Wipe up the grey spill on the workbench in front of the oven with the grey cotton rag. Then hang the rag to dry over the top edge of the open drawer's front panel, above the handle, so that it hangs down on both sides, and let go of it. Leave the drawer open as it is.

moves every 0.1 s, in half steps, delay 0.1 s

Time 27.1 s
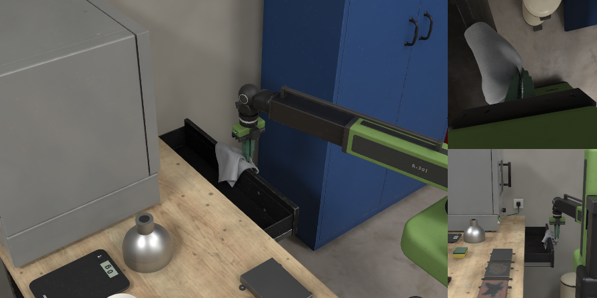C537 R522820670500600500581500559006e542753655

hold
hold
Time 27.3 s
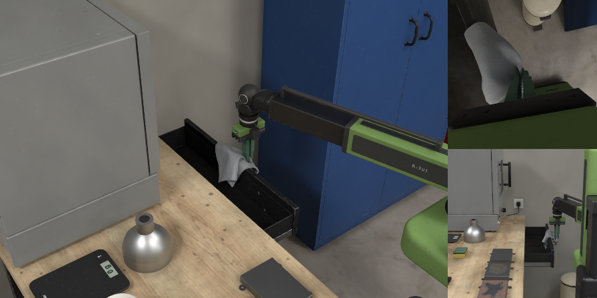C537 R522820670500600500581500559006e542753655

R500500502500500500528
hold
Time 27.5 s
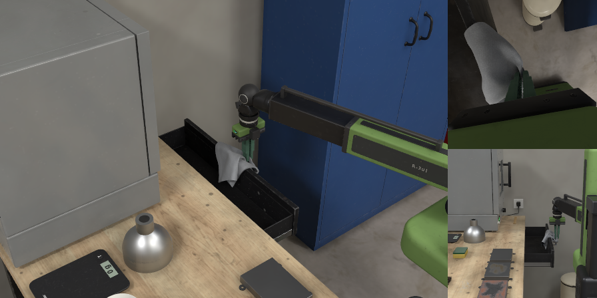C537 R522820670500600500581500559011e542753655

hold
hold
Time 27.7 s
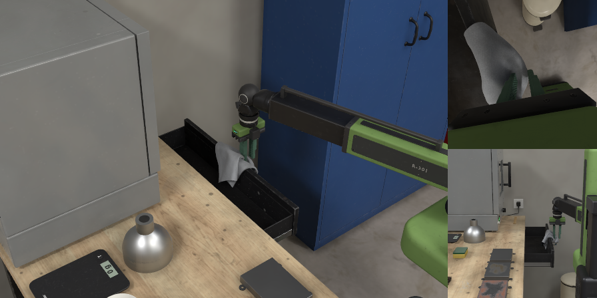C537 R522820670500600500581500559034e542753655

hold
hold
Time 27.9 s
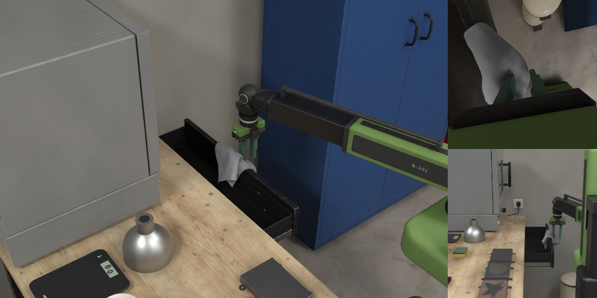C537 R522820670500600500581500559034e542753655

R502500502
R514500512
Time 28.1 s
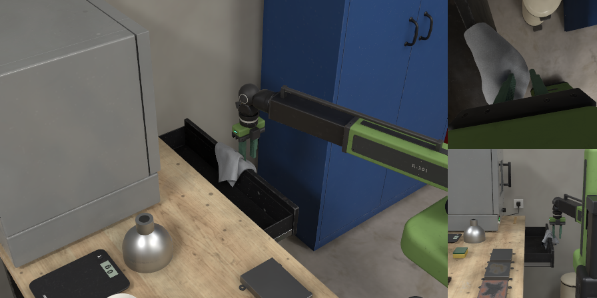C537 R522820670500600500581500559034e542753655

R530500523500500500540
R556500541500500500540
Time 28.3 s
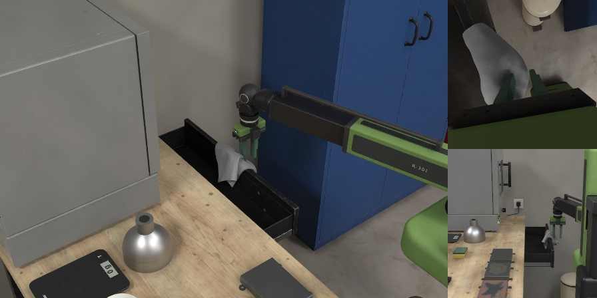C537 R524820671500600500581500559034e544753656

R581500559500500500540
R602500573500500500540
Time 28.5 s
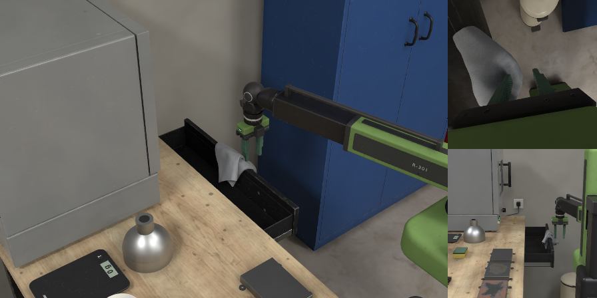C537 R529820675500600500581500559062e548753660

R616500581500500500540
R611500580500500498533
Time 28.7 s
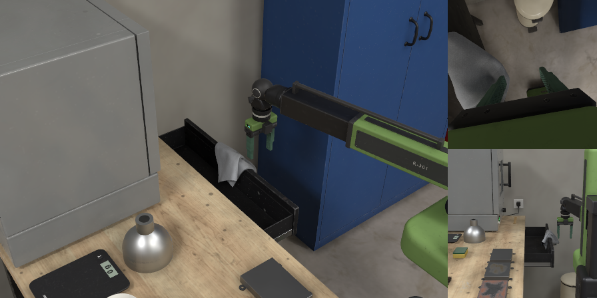C537 R538820682500600500581500559091e556753665

R600500572
R570500551
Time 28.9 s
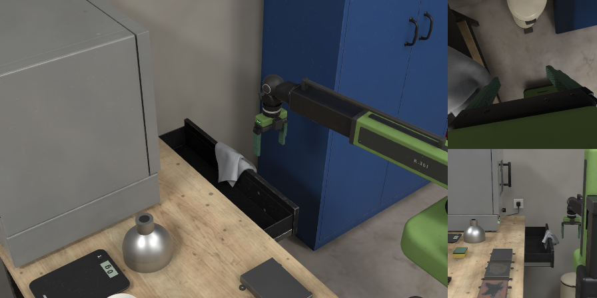C537 R546820688500600500581500559110e564753670

R542500529
hold
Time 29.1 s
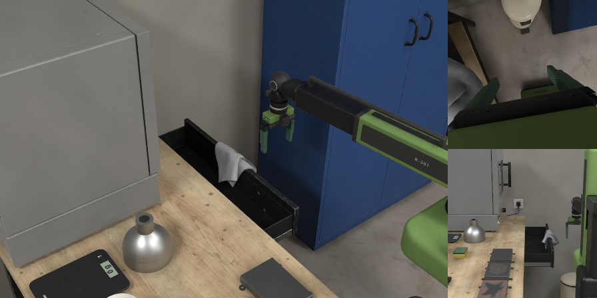C537 R550820691500600500581500559110e567753673

hold
hold
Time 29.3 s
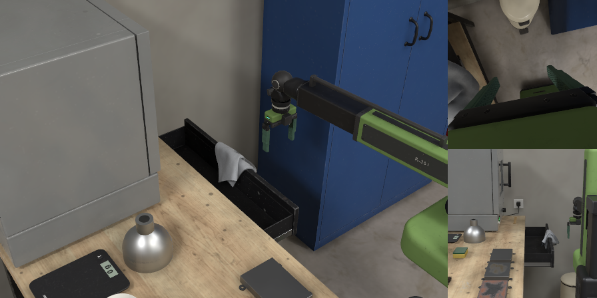C537 R551820691500600500581500559110e568753673

R500500500
hold
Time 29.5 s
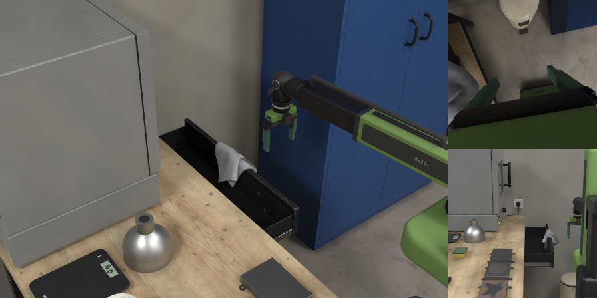C537 R551820692501600500581500559110e568753673

hold
hold
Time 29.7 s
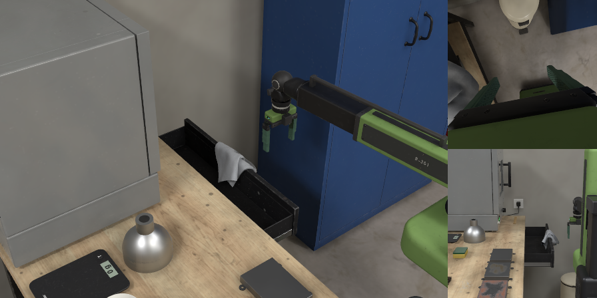C537 R551820691501600500581499559110e568753673

hold
hold
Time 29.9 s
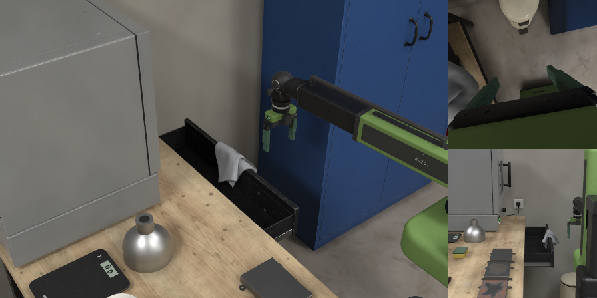C537 R551820691501600500581499559110e568753673

hold
hold
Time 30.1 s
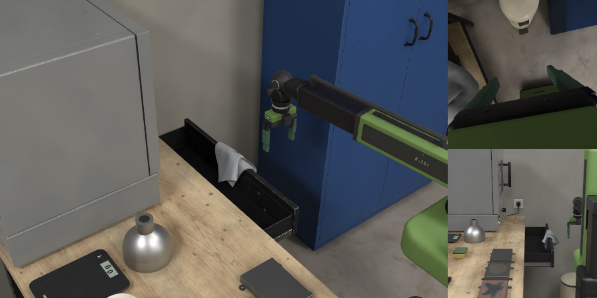C537 R551820691501600500581499559110e568753673

hold
hold
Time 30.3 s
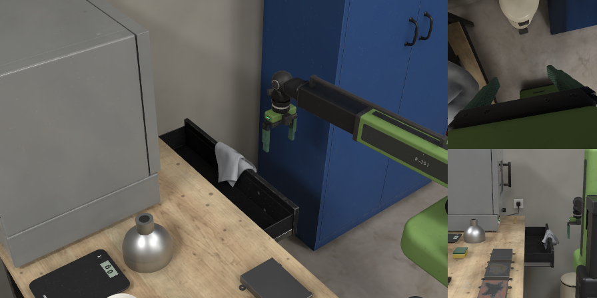C537 R551820691501600500581499559110e568753673

hold
hold
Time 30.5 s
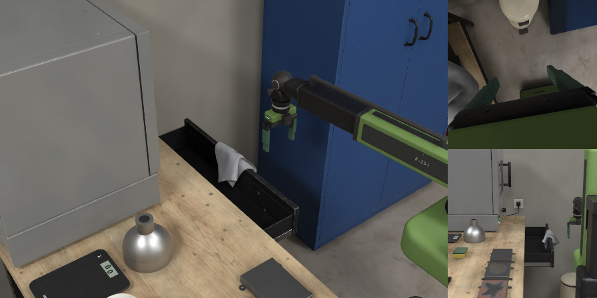C537 R551820691501600500581499559110e568753673

hold
hold
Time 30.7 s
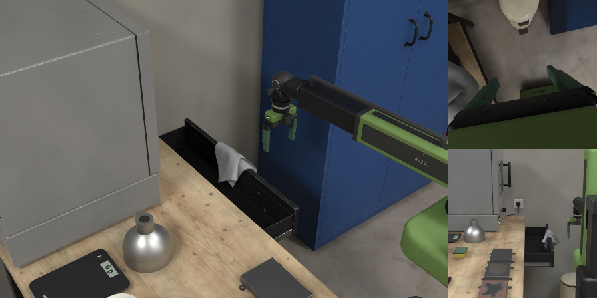C537 R551820691501600500581499559110e568753673

done
